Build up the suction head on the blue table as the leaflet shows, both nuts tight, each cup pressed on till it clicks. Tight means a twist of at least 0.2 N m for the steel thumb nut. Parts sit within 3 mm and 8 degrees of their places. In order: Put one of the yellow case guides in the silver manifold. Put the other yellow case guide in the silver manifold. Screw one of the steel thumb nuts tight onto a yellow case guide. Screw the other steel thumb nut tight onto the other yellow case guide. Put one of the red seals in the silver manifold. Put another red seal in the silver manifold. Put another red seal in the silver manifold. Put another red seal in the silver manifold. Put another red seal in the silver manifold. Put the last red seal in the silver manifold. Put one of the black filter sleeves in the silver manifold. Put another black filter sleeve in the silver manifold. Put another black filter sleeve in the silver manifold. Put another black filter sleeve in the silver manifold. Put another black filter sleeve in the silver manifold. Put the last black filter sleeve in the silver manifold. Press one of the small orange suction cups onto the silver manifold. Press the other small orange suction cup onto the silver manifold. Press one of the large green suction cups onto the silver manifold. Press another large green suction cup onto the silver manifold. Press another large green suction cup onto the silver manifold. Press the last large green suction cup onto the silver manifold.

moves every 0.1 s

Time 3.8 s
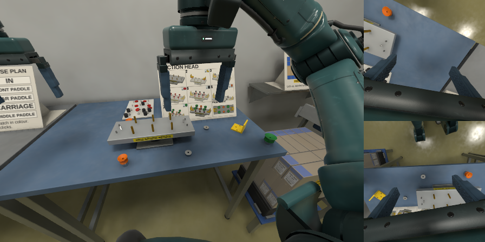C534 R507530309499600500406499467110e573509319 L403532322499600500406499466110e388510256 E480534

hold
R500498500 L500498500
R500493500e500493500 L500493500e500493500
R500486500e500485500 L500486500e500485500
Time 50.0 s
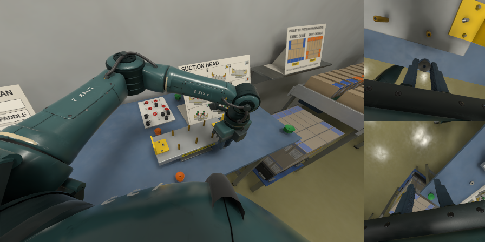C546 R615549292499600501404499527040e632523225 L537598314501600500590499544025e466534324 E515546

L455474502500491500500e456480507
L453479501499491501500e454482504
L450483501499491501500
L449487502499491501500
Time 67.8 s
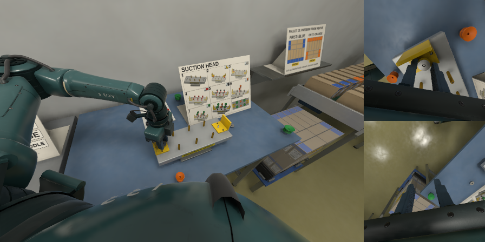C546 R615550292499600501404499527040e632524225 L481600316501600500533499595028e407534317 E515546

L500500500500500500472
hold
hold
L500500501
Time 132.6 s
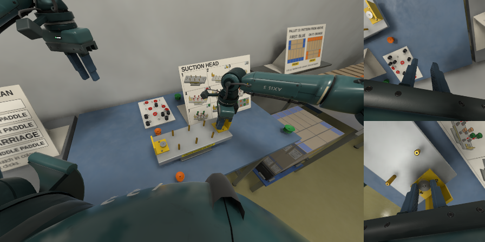C546 R542601339501600501516499599025e593531288 L427546342499600500403499523028e382523292 E515546

R500500502501529500500
hold
hold
hold
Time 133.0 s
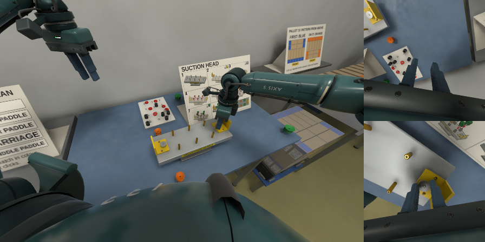C546 R541601339501600501539499592023e593531288 L427546342499600500403499523028e382523292 E515546

R501500501500516500500
R501500501500528500500
R501500501500521500500
R501500502501508500500
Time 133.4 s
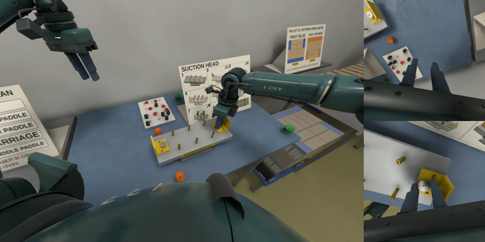C546 R541601339501600500561499579025e593531288 L427546342499600500403499523028e382523292 E515546

hold
hold
R501500501500501500514
R501500501500501500504
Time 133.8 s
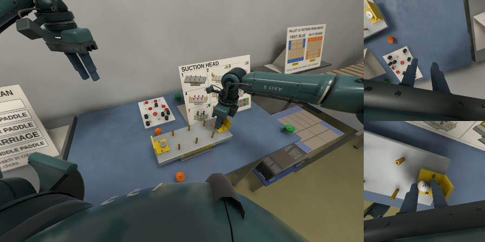C546 R541601339501600500562499579027e593531288 L427546342499600500403499523028e382523292 E515546

hold
hold
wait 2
R500491500 L507507507500499500506
R500479500 L515515515
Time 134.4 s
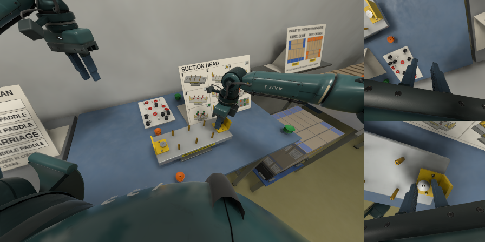C546 R541600339501600500562499578029e593530287 L428547343499600500402499522033e383523293 E515546

R501466500500497500500 L522523524500498500500
R502457499500493500500 L526530529500497500500
R508452496500488499500 L528535530501496500500
R514450491500484500500 L529538531501496500500
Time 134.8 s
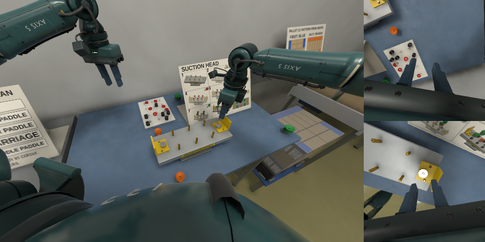C546 R543582339501600501554498584029e595522285 L439560355499600500402499518034e390523302 E515546

R521453486500483500500 L529539530500497500500
R527457483499483500500e520480479 L528540528501497500500e525505523
R531462480499484500500 L526542527501496500500e525508521
R535466478500484500500 L524544526501496500500e526511520
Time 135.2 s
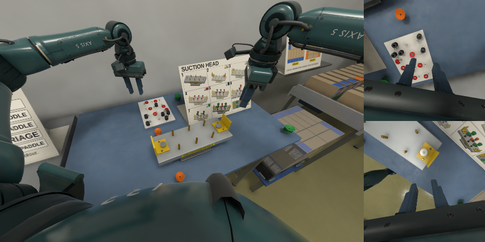C546 R552564333501600501533499594029e604513276 L450575366499600500401499514034e401526312 E515546

R538471477500483500500 L522547524501497500500
R540475475499483500500 L519548521501497499500
R541478474499483499500 L515550516501496499500
R542481473499483499500 L511549512501496500500
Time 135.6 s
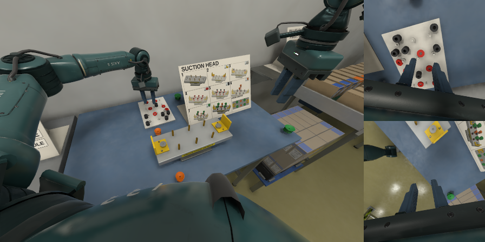C546 R569552322500600502508498600029e616512262 L459596376499600500400499508034e412534320 E515546

R543483473499484500500 L506539507
R545485473499484500500e520499463 L503527503501498500500
R545488472500483500500e517498462 L501513501
R544491471500483500500e516504462 L500504500
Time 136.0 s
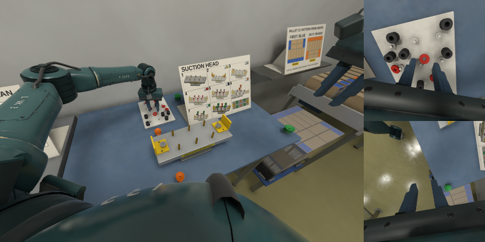C546 R591544309500600502479498598029e625513246 L461611378499600500400499504034e416540321 E515546

R545494471500483499500
R545497472499484499500
R545501473499484500500
R542505475500484500500
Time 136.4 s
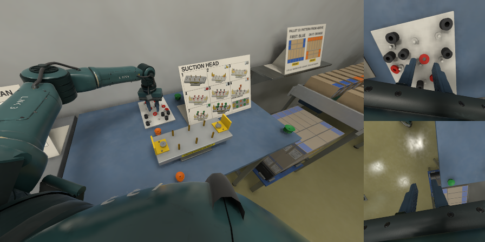C546 R611542296499600501456498590029e631519231 L461611378499600501400499504034e416540321 E515546

R532510481500487499500
R519513489499491499500
R508509495
R502504499
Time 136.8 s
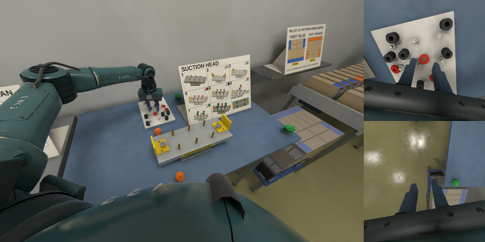C546 R620547290500600501443499582029e632524224 L461611378499600501400499504034e416540321 E515546

R500501500500500500500
hold
L500500500500501500500
L500501499502503499500
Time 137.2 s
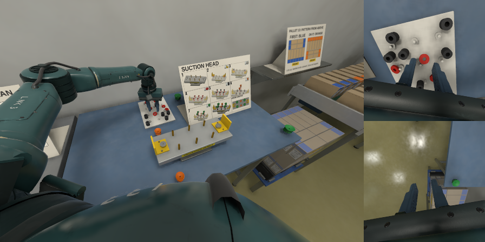C546 R620547290500600501443499582029e632524224 L461611378499600501400499504034e416540321 E515546

L500501499503505498500
L500501499504505498500
L500501499505506499500
L500502499506507499500
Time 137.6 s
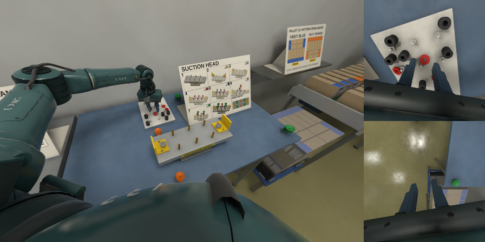C546 R620547291500600501443499582029e632524224 L461612378501600507401501513034e412540320 E515546

L499502500507508499500
L499502499507509498500
L500502499507509498500
L500503499508509499500
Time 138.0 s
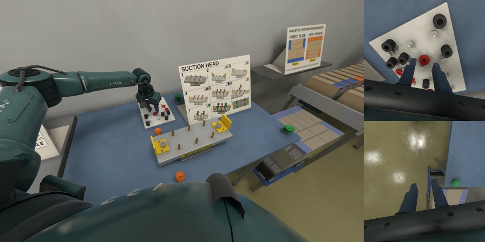C546 R620547291500600501443499582029e632524224 L461613377505598517403501526034e407540317 E515546

L500504499508509500500
L500505500508509500500
L501507501508508499500
L501510502505506499500
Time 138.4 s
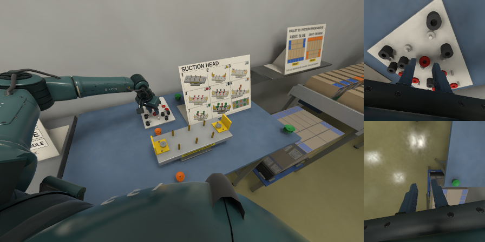C546 R620547291500600501443499582029e632524224 L461615377509596528408497538034e403541314 E515546

L501511502503503500500
L501508502
hold
L500501501
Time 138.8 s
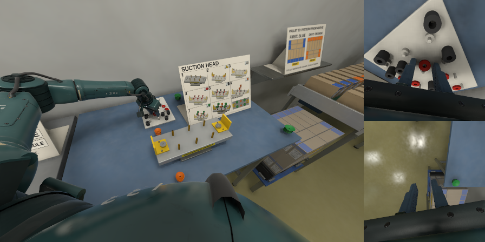C546 R620547291500600501443499582029e632524224 L461618378510595530409496541034e403543314 E515546

L500501500500500500466
hold
hold
hold
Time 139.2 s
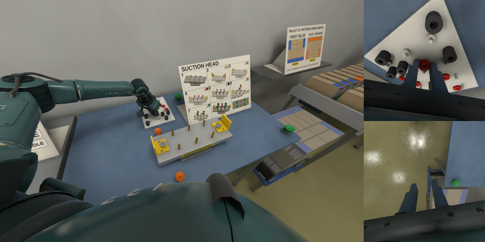C546 R620547291500600501443499582029e632524224 L462618378510595530409497541023e403543314 E515546

hold
L499501501
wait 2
L499491500
L501480500499500500500
